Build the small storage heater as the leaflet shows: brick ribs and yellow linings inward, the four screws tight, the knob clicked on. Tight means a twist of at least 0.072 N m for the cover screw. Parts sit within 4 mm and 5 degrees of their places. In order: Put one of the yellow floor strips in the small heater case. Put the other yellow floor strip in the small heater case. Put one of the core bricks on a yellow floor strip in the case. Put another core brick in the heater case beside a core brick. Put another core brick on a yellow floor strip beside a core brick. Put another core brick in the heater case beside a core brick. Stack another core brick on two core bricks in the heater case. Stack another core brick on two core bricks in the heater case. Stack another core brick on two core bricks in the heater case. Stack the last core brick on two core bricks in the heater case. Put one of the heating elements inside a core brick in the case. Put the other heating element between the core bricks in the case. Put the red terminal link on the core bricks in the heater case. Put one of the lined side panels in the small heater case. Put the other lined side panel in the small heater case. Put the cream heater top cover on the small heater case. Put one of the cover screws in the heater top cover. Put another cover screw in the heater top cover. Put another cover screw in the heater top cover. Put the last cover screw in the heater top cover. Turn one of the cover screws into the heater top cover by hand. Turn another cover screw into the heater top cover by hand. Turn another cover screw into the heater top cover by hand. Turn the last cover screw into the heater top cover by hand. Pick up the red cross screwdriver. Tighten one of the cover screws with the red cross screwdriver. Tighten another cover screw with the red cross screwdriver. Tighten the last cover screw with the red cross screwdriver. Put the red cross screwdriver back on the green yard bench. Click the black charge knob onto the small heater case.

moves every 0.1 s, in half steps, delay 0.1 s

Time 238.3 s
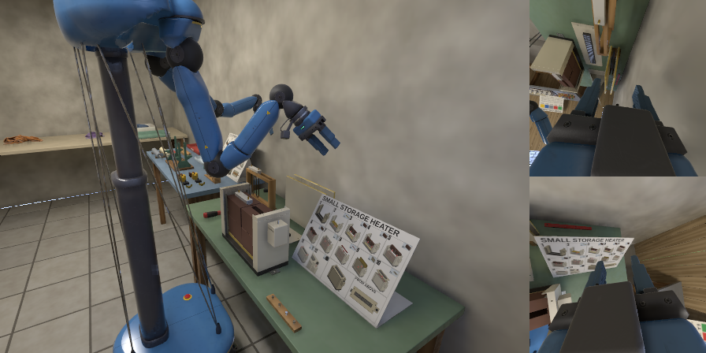C519 R555551469571570489546443431047e459568483 L501574663530582451585500553060e429534633

B476499503
L493490495 B464498504
R484488489502502498500 B462498503
R486488489 B471499502
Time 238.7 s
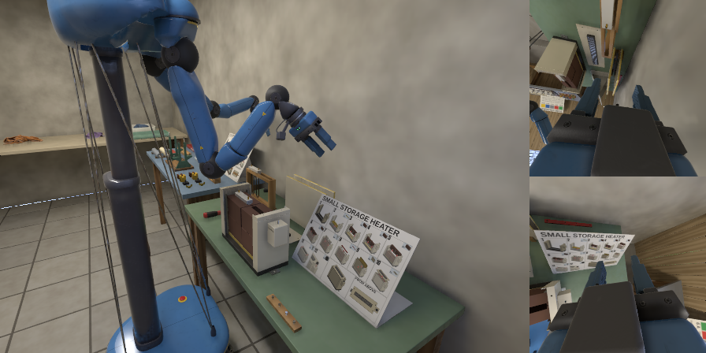C519 R549552466570570489547443432047e452568479 L494576660530582451585501553060e421534628

B486499501
hold
hold
hold
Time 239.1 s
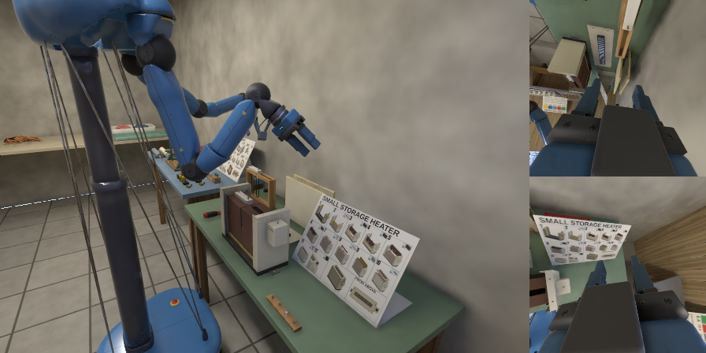C519 R538550459572569490545443431047e445567474 L482572653532582452584499554060e414534623

hold
hold
hold
hold
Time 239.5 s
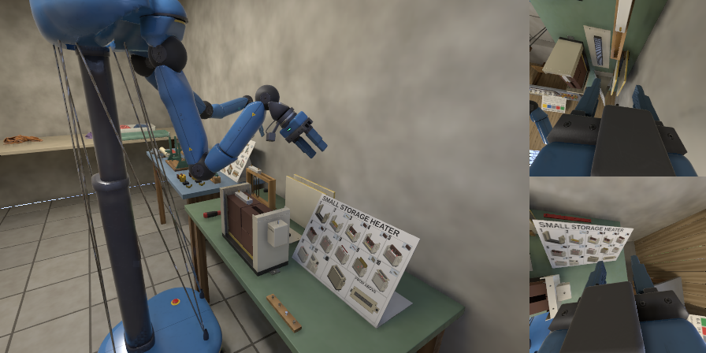C519 R543551462571570489546443432047e446568475 L487575656530582451585500553060e415534624

hold
hold
R509502506 L507506505 B500500500
R502504502 L502506502
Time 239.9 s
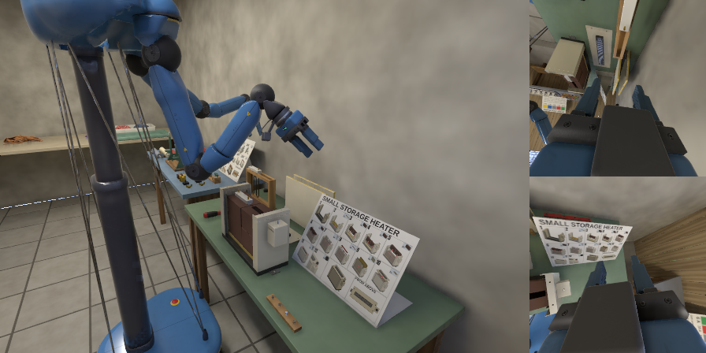C519 R541551461571570490546443431047e445568475 L485574655531582452584500554060e414534624

R493510497e498516500 L495508497e500516500
R491520496e502532500 L493516495e500532500
R495532497e502540500 L495532497e500542500
R502542500e496542501 L502542502e500542500
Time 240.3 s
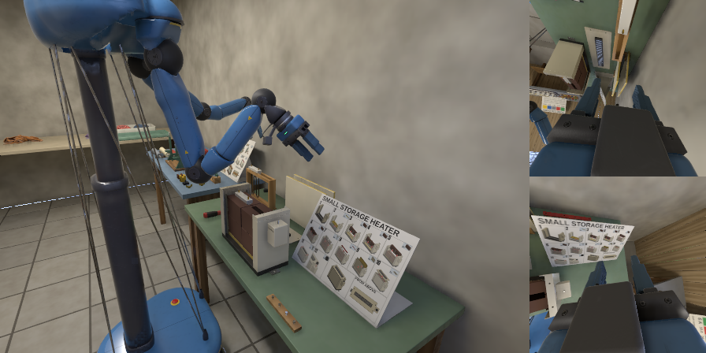C519 R541555461571570490546443431047e445571475 L485578655531582452584500553060e414537624

R505550503e492544502 L505550503e500542500
R505544503e496542501 L502544502e500542500
R500536500e500540500 L500536500e500540500
R495532497e500540500 L498534498e500540500
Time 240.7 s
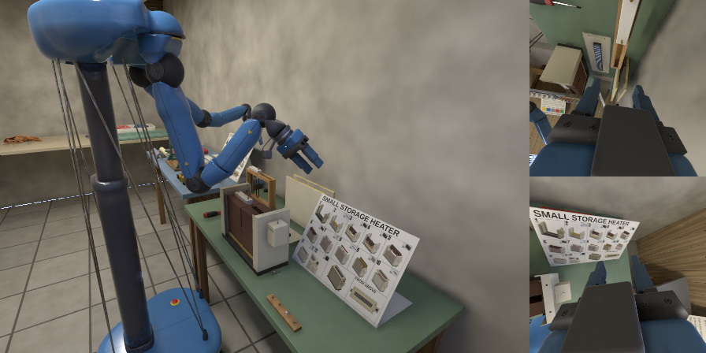C519 R542566461571570490546443431047e443581475 L485589655531582451585500553060e414547624

R495534497e500540500 L498534498e500540500
R500536500e500540500 L498536498e500540500
R502534502e502540500 L500534500e500540500
R500534502e502540500 L500534502e500540500
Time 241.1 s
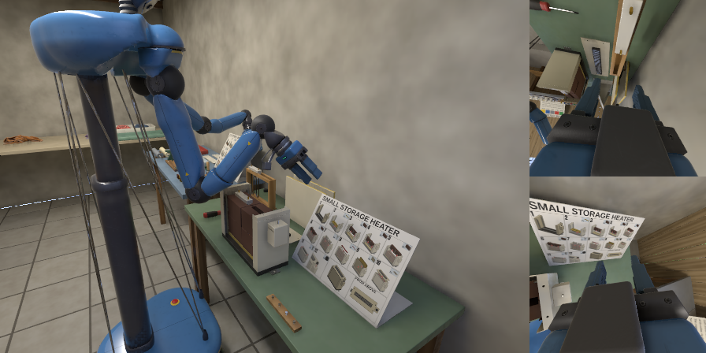C519 R541573461571570490546443431047e443590475 L485597655531582452585500553060e414555624

R500538500e498542500 L500538502e500540500
R500538498e500540500 L500536500e500540500
R498536498e500540500 L500534498e500540500
R498534500e500540500 L500534498e500540500
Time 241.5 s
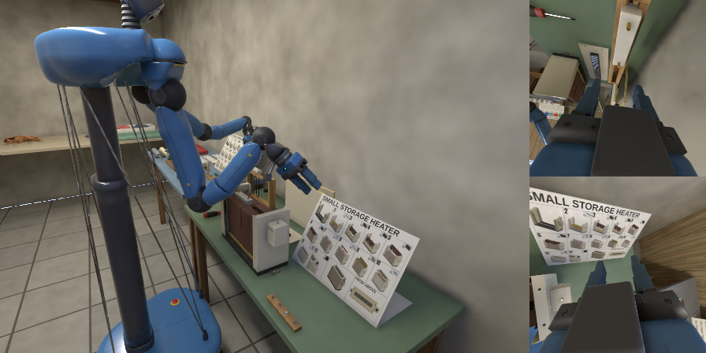C519 R541584461571570490546443431047e443599475 L485607655531582452584500553060e414564624

R500534500e502540500 L500534500e500540500
R500534500e502540500 L500534500e500540500
R500530500e506540499 L500530500e500540500
R500520500e512536498 L498522500e500538500
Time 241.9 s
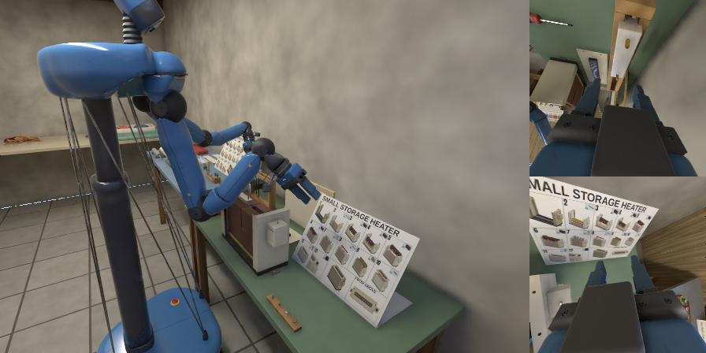C519 R541592461571570490546443431047e443608475 L485615655531582452585500553060e414573624

R500508500e508520498 L498508500e500522500
hold
hold
hold
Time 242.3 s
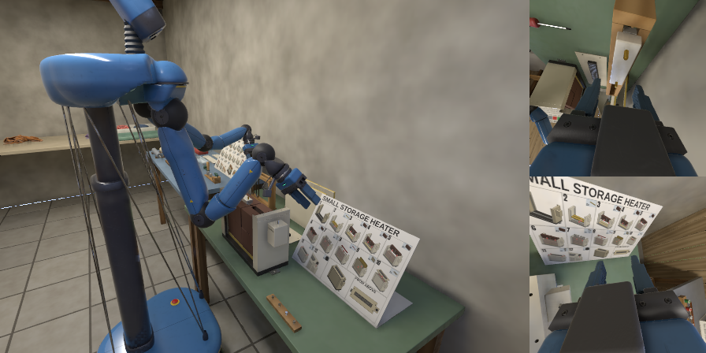C519 R541596461571570490546443431047e445612475 L485619655531582452584500553060e414579624

hold
hold
hold
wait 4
L495504505
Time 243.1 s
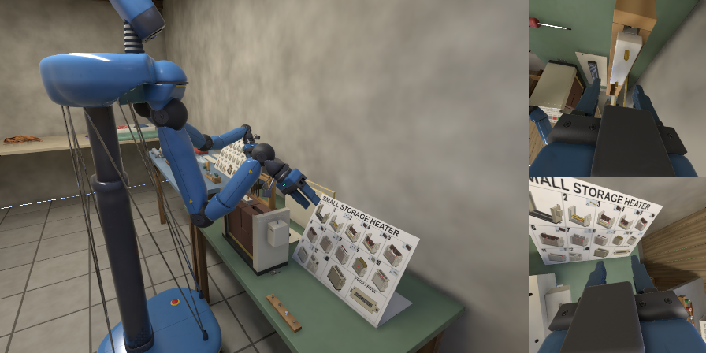C519 R541596461571570490546443431047e445612475 L485619655531582452584500553060e414578624

L492512512
L492522510
L495528505
L498524502
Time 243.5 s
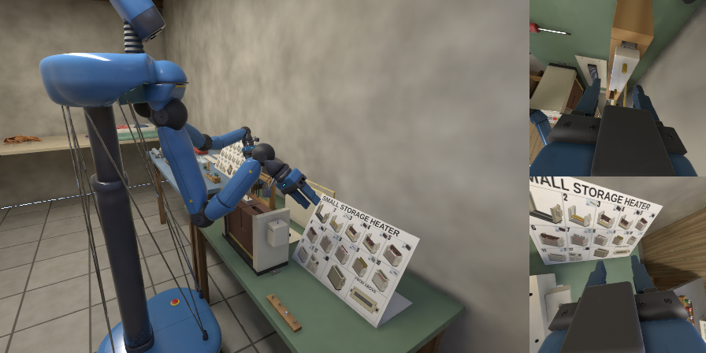C519 R541596461571570490546443431047e445612475 L483624657531582451585500553060e413578625

L500512502
hold
hold
L498496500500502500460
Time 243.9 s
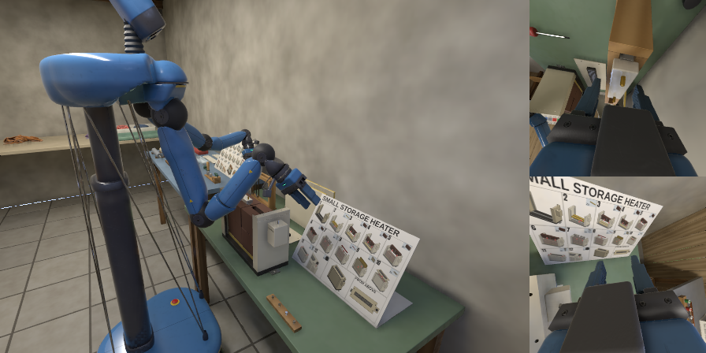C519 R541596461571570490546443431047e445612475 L483627657531582452585500553060e413578625

L498496498500502500460
L500494500500500500460
hold
L500496500500500500460
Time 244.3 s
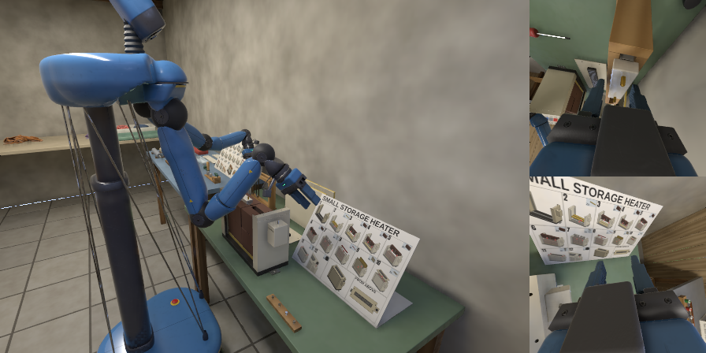C519 R541596461571570490546443431047e445612475 L483627657530582451585500553040e413578625

L500496498500500500468
hold
L500488500
L500476500
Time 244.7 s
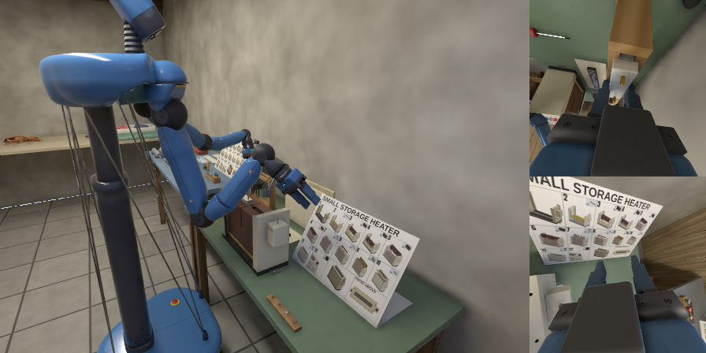C519 R541596461571570490546443431047e445612475 L483627657530582451585500553029e413578625

L500452500
L500434500
L498432500
L498444498
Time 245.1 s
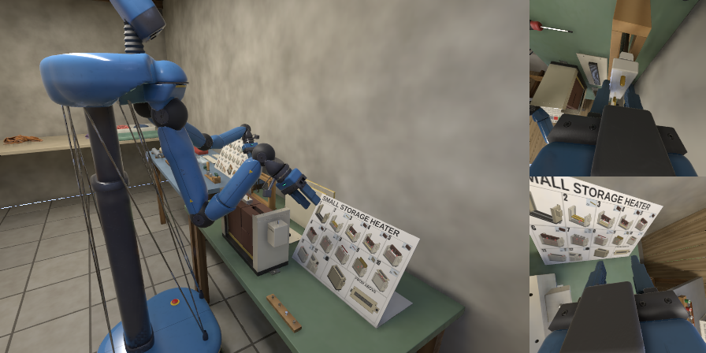C519 R541596461571570490546443431047e445612475 L483617657530582452585500553029e414578625

L500468498
L500486500
hold
hold
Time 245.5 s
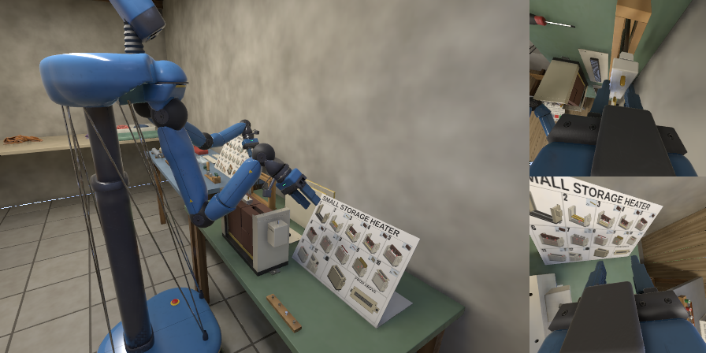C519 R541596461571570490546443431047e445612475 L483612657530582451585500553029e414576626

hold
R498488498e500494500 L500486498e500492500
R500474498e500480500 L500472500e500480500
R500460498e500466500 L500460500e500466500
R498452498e504458499 L498448500e500458500
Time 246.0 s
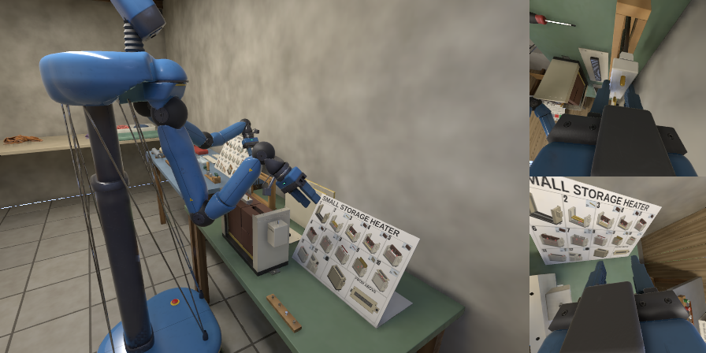C519 R541594461571570490546443431047e445610475 L483610657530582451585500553029e414574626

R498446498e508458498 L498442498e500458502
R500450500e506460499 L498448500e500460500
R500456500e500460500 L500454500e500460500
R500458500e498460500 L500456500e500460500
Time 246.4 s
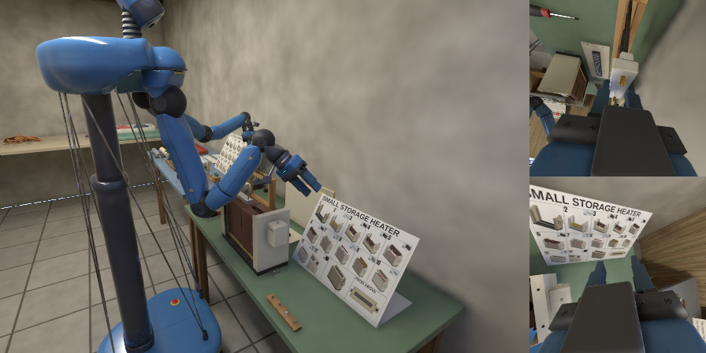C519 R541583461571570490546443431047e446601474 L483599657530582451585500553029e414565626

R498454498e500460500 L500454500e500460500
R498456498e500460500 L498454498e500460500
R500456500e498460500 L498454498e500460500
R500456500e500460500 L500454500e500460500
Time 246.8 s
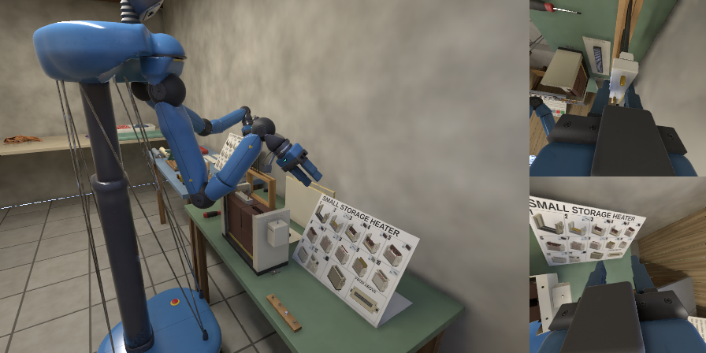C519 R541575461571570490546443431047e446592474 L483590657530582451585500553029e414556626

R500456498e500462500 L500456500e500460500
R500462498e494462501 L500462500e500462500
R500474500e488468502 L498472500e498468498
hold
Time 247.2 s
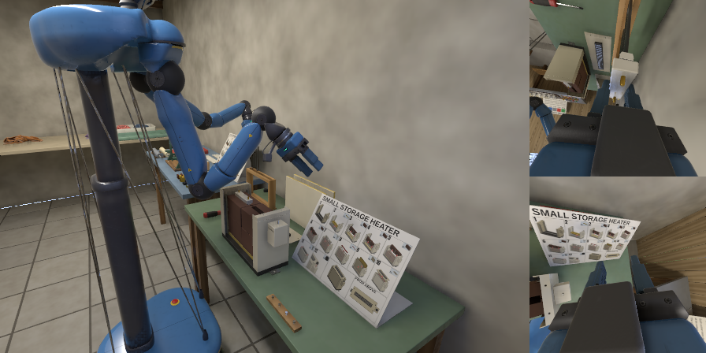C519 R541566461571570490546443431047e446584474 L483582657530582451585500553029e414548626

hold
L500494498
hold
hold
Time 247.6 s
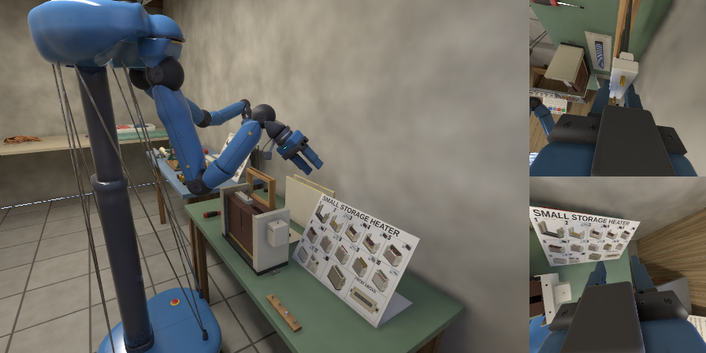C519 R541565461571570490546443431047e445582475 L483581657530582451585500553029e414546626

L513490485
R498494498 L528486468502500502500
L545482447503500504500
L557478428503502506500
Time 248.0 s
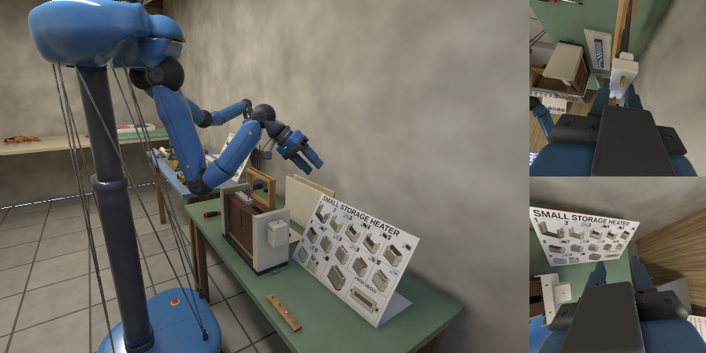C519 R541565461571570490546443431047e445582475 L486581654530582452585500553029e416546624

L563476416505502505500
L561474415505500503500
L554474412502500502500
L550474411502500502500
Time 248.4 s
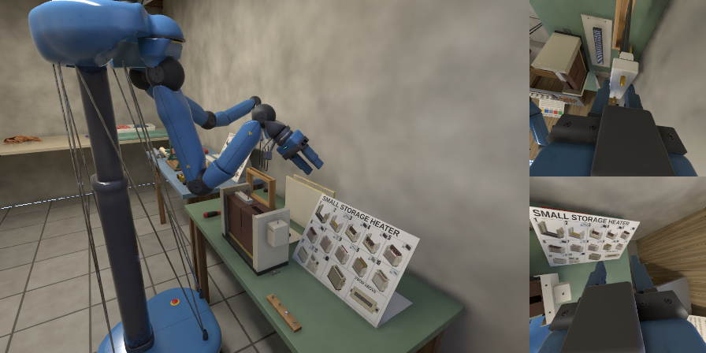C519 R541565461571570490546443431047e445582475 L500577636526585455585502552029e423547615

L548474409504500501500
L545474408
L541474405502500500500
L536474403502500500500
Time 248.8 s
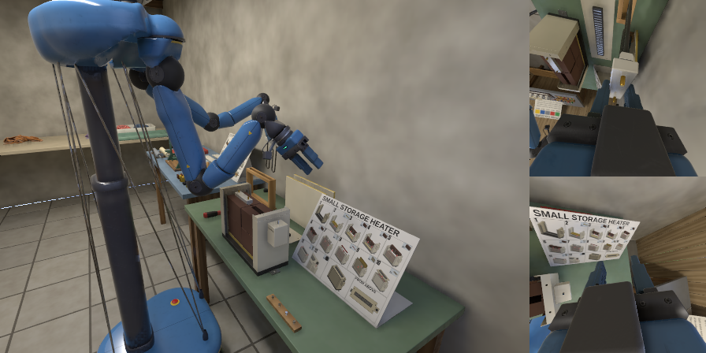C519 R541565461571570490546443431047e445582475 L511573616525587457585501552029e430547605

L532472402
L528472401
L523472398502500498500
L519472399
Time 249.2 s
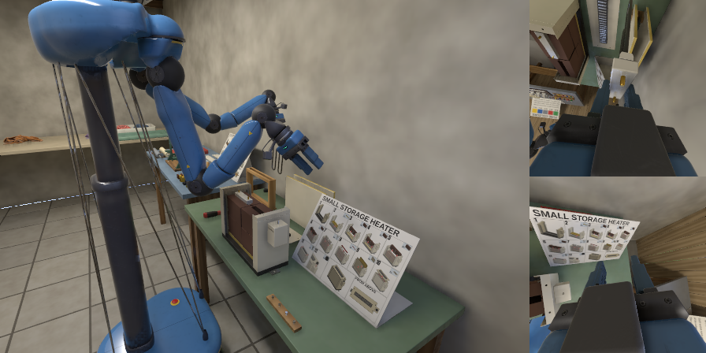C519 R541565461571570490546443431047e445582475 L518568594525587458585501552029e434548594

L515472397
L511472396
L506472395498500498500
L502472396497500496500
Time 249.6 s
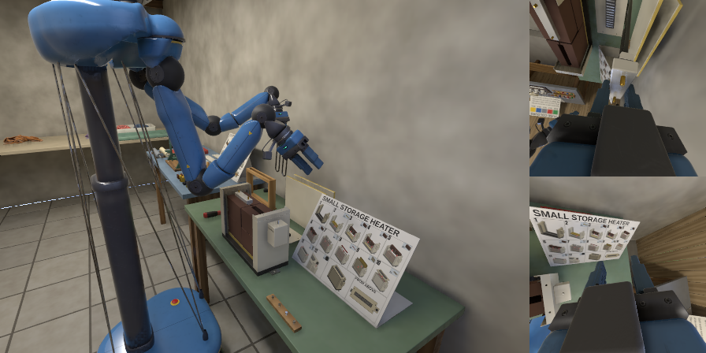C519 R541565461571570490546443431047e445582475 L522563571526587459585499552029e436549582

L498470396497500496500
L494470397
L491470398498500498500
L486468397495500497500
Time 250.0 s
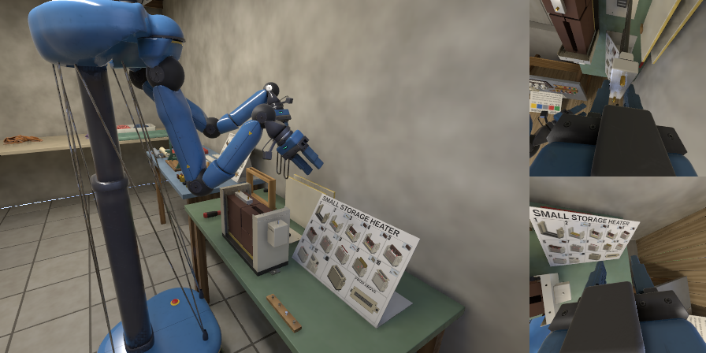C519 R541565461571570490546443431047e445582475 L522559548528586457585499553029e437550571

L480470396495500497500
L476470399495500497500
L472470399493500497500
L469470404494500499500
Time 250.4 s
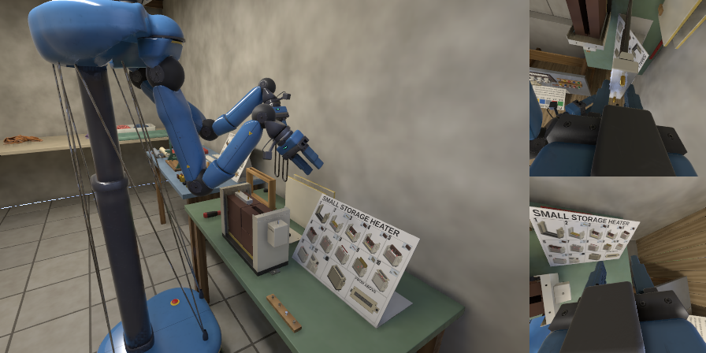C519 R541565461571570490546443431047e445582475 L518553525530584455585498553029e436550560

L473476426494500499500
L481480453
L490488478
hold
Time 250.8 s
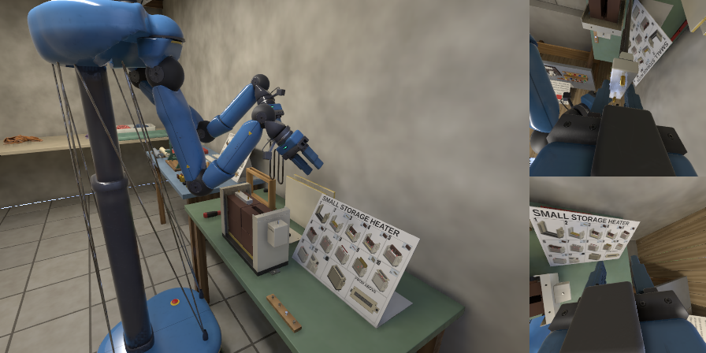C519 R541565461571570490546443431047e445582475 L512549509531582452585500553029e434551552

hold
L498494502
R498496500
R498504498e500508500 L498502500e500508500
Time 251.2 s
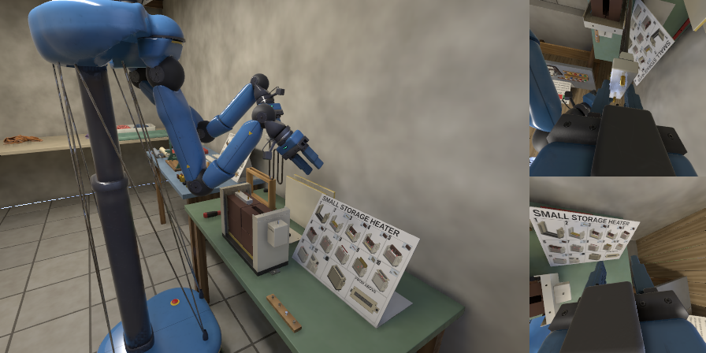C519 R541565461571570490546443431047e445582475 L512549507530582452585500553029e434551551

R498518498e500524500 L498518500e500522500
R500534500e500536500 L500532500e500536500
R500544502e494542501 L500542500e498544500
R500544502e494542501 L500544500e496546501
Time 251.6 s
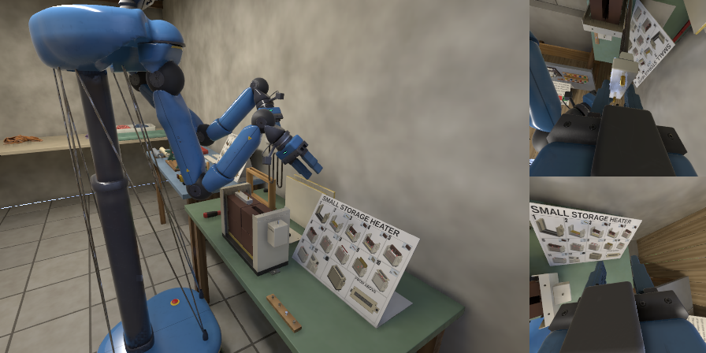C519 R541570461571570490546443431047e444586475 L512554507530582452585500553029e434556551

R500540500e496542501 L498540500e498542500
R498536498e498540500 L498534500e500540500
R498532498e500540500 L498530500e502538500
R498530500e502540500 L498528500e502538500
